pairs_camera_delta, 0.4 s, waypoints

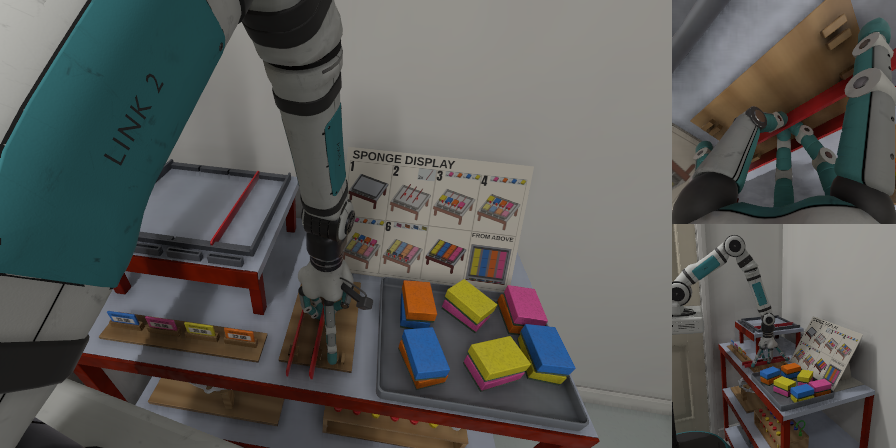R -25 184 686, -5 78 62, -99 -13 8, 0, tips 0 -6 144, 105 -34 136, 6 7 147, -5 7 147, -105 -34 136. Base. Camera 596, 5 -78 -62

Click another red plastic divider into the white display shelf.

position x=+0 y=-9 z=-7 grip=+27 thumb thumb_x=+0 thumb_y=+27 thumb_z=-22 index index_x=-5 index_y=+2 index_z=+4 middle middle_x=-18 middle_y=-24 middle_z=-24 ring ring_x=+18 ring_y=-25 ring_z=-24 little little_x=+5 little_y=+2 little_z=+4 | base forward=+0 left=+0 turn_left=+0.0
